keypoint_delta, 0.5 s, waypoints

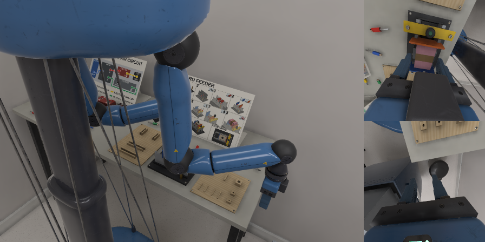R 333 725 585, 0 100 0, 51 0 86, 40. L 11 737 857, 0 100 0, -50 0 -86, 66. Base. Camera 855, 3 57 82, 100 -5 0

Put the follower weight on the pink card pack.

R500500500500500500500500500 L462480559542500510490497493 B500500500
